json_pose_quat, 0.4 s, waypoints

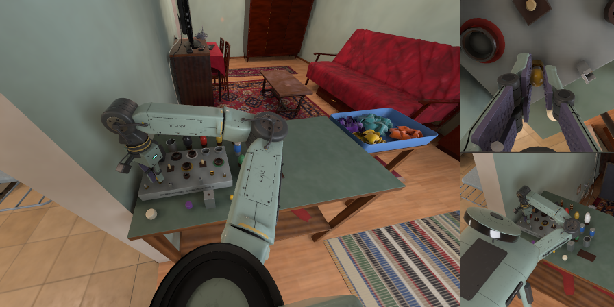R 607 183 80, 0 0 -100, -56 -83 0, 12. Base. Camera 236 -15 530, 69 -13 -71, -18 -98 0
{"arm": {"position": [0.607, 0.183, 0.080], "rotation": [0.001, 0.957, -0.291, 0.001], "gripper": 0.012}, "base": [0.000, 0.000, 0.000]}

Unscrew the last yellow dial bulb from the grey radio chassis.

{"arm": {"position": [0.606, 0.184, 0.083], "rotation": [0.000, 0.987, 0.162, 0.002], "gripper": 0.009}}
